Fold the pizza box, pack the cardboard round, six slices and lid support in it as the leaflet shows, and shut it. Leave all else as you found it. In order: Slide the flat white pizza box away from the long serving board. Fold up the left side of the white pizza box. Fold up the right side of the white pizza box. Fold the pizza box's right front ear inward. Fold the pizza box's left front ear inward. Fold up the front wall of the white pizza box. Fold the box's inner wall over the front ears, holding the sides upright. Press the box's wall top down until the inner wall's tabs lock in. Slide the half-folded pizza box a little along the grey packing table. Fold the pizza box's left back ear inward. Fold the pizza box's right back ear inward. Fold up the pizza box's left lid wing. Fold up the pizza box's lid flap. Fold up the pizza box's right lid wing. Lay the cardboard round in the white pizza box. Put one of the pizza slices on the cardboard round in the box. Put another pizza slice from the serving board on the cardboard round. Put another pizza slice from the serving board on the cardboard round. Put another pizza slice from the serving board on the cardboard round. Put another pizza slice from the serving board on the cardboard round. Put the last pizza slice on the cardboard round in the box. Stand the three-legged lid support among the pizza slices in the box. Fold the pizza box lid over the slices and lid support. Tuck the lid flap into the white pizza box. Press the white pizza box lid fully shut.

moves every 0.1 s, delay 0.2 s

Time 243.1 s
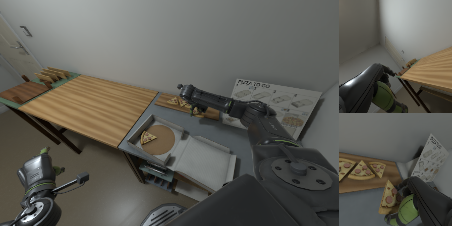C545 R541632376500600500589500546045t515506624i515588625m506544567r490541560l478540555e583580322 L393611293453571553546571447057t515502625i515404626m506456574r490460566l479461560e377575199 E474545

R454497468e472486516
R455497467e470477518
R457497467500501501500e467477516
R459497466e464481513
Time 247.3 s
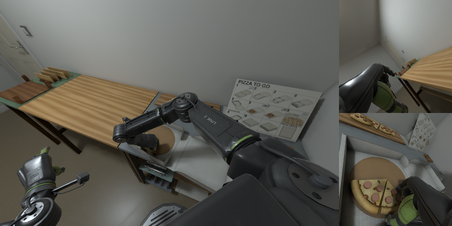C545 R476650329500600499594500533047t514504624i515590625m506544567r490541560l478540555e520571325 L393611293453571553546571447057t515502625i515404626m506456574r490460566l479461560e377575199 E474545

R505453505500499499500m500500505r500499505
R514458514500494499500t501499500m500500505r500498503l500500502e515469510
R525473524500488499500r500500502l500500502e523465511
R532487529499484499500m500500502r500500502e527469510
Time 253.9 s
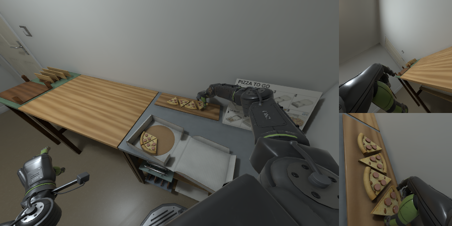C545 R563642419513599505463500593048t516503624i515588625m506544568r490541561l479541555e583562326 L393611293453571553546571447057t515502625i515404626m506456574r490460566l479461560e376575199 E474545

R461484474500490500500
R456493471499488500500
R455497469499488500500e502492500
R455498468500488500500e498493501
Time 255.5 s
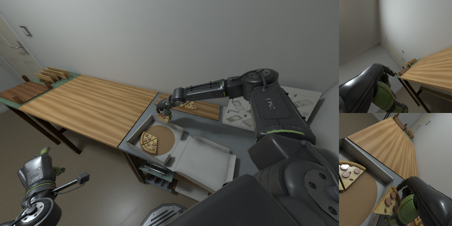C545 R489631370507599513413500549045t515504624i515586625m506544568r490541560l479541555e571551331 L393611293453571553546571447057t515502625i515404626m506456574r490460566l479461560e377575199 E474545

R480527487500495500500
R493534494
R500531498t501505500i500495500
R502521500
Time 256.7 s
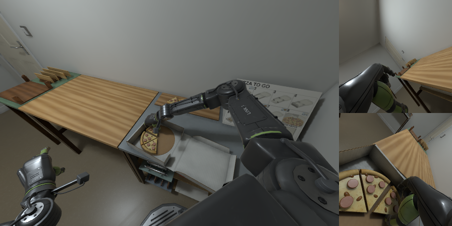C545 R475650361505599513405500532044t515506624i515586625m506544568r490541560l479541555e559562333 L393611293453571553546571447057t515502625i515404626m506456574r490460566l479461560e377575199 E474545

R501502499
hold
hold
hold
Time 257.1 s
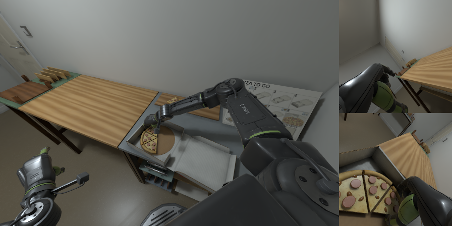C545 R475651360504599513404500529044t515506624i515586625m506544568r490541560l479541555e558562333 L393611293453571553546571447057t515502625i515404626m506456574r490460566l479461560e377575199 E474545

hold
hold
R503500500
Rt500506500i500494500
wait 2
Rt500502500i500497500
R501499499t500499500i501500500
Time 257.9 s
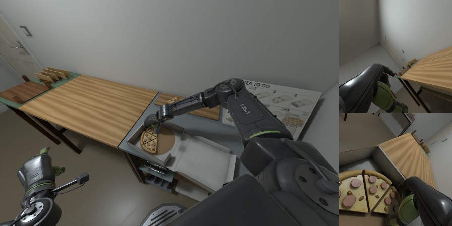C545 R475651361504599513404500529043t515506624i514586625m506544568r490541560l479541555e559562333 L393611293453571553546571447057t515502625i515404626m506456574r490460566l479461560e377575199 E474545

R501498499t500497500i500502500
R501496500t500496500i500504500
R501491499t500496500i500504500
R501484499
R500473499t500499500m500500503r500500502l500500502
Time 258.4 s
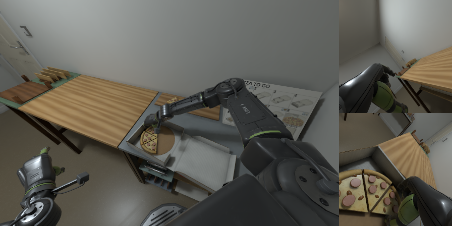C545 R476649360504599513404500529050t515502624i514590625m506544568r490541560l479541555e559561333 L393611293453571553546571447057t515502625i515404626m506456574r490460566l479461560e377575199 E474545

R500464499m500500504
R501460499t500501500m500500505e506473500 Le500500501
R501461499m500500504r500500502l500500502
R501475499
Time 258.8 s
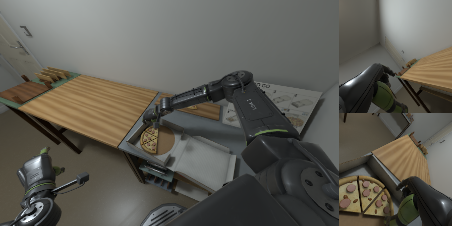C545 R475633361504599514404500529050t515502624i515591625m506543572r490541562l479541557e562552333 L393611293453571553546571447057t515502625i515404626m506456574r490460566l479461560e377575199 E474545

Rr500500502
Rr500500502l500499501
hold
Rr500499501 B501501500
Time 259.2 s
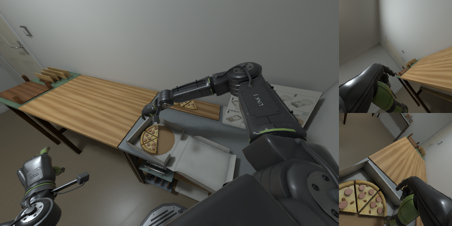C545 R475630361504599513404500529050t515502624i515591625m506543574r490541564l478540558e563548333 L393611293453571553546571447057t515502625i515404626m506456574r490460566l479461560e377575199 E474545

Rr500499501l501499501 B508506503
B519515507
B529523511
B533526513
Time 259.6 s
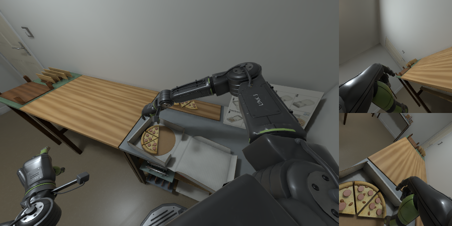C545 R474629361503599514404499529050t515502624i515591625m506543574r490540566l479539559e563548333 L392610294452570553546571447057t515502625i515404626m506456574r490460566l479461560e376575200 E474545

B529523511
B518515507
hold
hold
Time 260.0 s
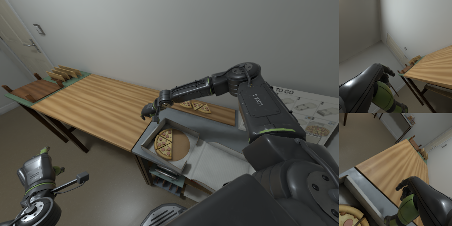C546 R477630360505599513404501529050t515502624i515591625m506543574r490540566l479539559e568548330 L394612292454571553547570447057t515502625i515404626m506456574r490460566l479461560e381575197 E474545

hold
hold
hold
hold
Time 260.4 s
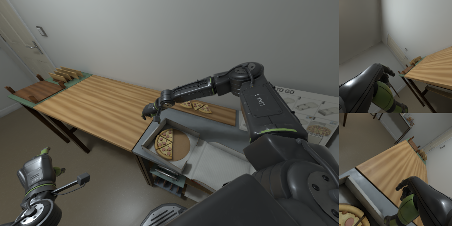C545 R475629361504599514404500529050t515502624i515591625m506543574r490540566l479539559e562548333 L392610293453570553546571447057t515502625i515404626m506456574r490460566l479461560e375575200 E474545

hold
hold
hold
hold
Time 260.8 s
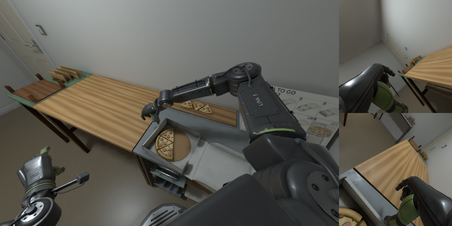C545 R476630360504599513404500529050t515502624i515591625m506543574r490540566l479539559e564548333 L393611293453571553547571447057t515502625i515404626m506456574r490460566l479461560e377575199 E474545

E493501
E472503
E446506
E430507
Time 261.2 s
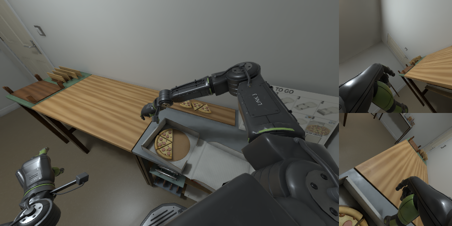C546 R467630359503599514403500523050t515502624i515591625m506543574r490540566l479539559e556548336 L389611286450571550550571450057t515502625i515404626m506456574r490460566l479461560e379575191 E471545

E436507
E459504
hold
hold
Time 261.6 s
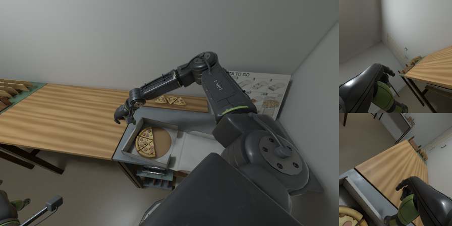C547 R437629346500599514400500499050t515502624i515591625m506543574r490540566l479539559e529547346 L378610258439571537560571463057t515502625i515404626m506456574r490460566l479461560e391574163 E457547

hold
hold
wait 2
R509499508500508501500
R518500517500516501500
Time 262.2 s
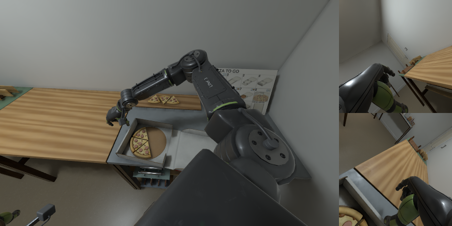C547 R434629345500599514400500497050t515502624i515591625m506543574r490540566l479539559e526547347 L377610255438571535561571465057t515502625i515404626m506456574r490460566l479461560e392574160 E456547

R522499520499518501500
R522499520499518502500
R522499519500519502500
R521499518500519501500
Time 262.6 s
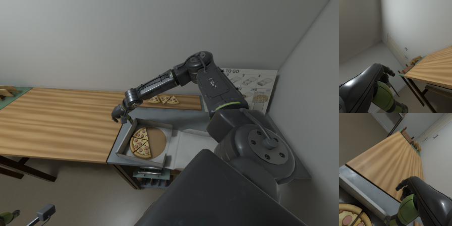C547 R441629352501599513402499519050t515502624i515591625m506543574r490540566l479539559e535550348 L377610255438571535561571465057t515502625i515404626m506456574r490460566l479461560e392574160 E456547

R520499519499518501500
R520499519499518501500e513502500
R521499518500518501500e511501500
R521500518500519501500e510501500
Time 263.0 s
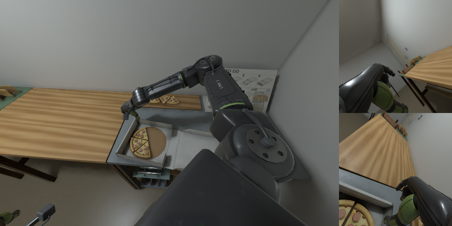C547 R450629361502599511411497546050t515502624i515591625m506543574r490540566l479539559e542552348 L377610255438571535561571465057t515502625i515404626m506456574r490460566l479461560e392574160 E456547

R521500518500519501500
R521500518500518501500
R521500518500518501500
R521500518499519501500
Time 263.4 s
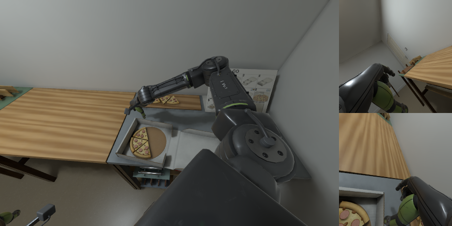C547 R459629369504599510428496570050t515502624i515591625m506543574r490540566l479539559e547553348 L377610255438571535561571465057t515502625i515404626m506456574r490460566l479461560e392574160 E456547

R521499519499518501500
R521500520500518501500
R521500520500518501500e501499500
R520500519500518501500
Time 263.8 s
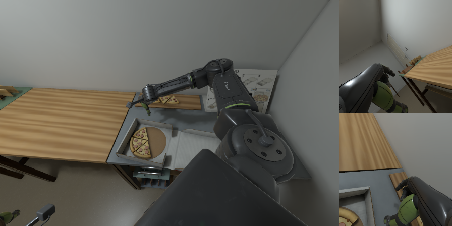C547 R469630379504600507454495589050t515502624i515591625m506543574r490540566l479539559e550554347 L377610255438571535561571465057t515502625i515404626m506456574r490460566l479461560e392574160 E456547

R520499519500519501500
R521499519499519501500
R522498519499518501500
R522498519500518501500
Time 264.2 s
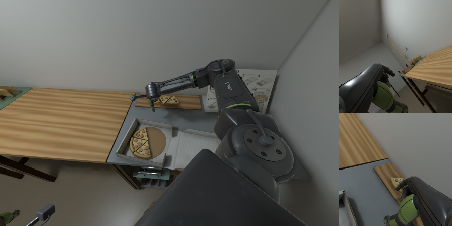C547 R477630387504600506478495597050t515502624i515591625m506543574r490540566l479539559e552555347 L377610255438571535561571465057t515502625i515404626m506456574r490460566l479461560e392574160 E456547

R521498518500519501500
R521499518500519501500
R521499519500518501500e495499501
R521499519500518501500
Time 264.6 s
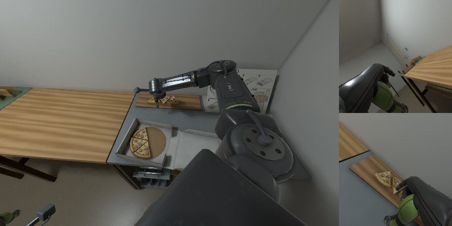C547 R486630395504600503506496600050t515502624i515591625m506543574r490540566l479539559e552556347 L377610255438571535561571465057t515502625i515404626m506456574r490460566l479461560e392574160 E456547

R521498518500518501500
R521500518499518501500
R520498519500519501500
R520498518500518501500
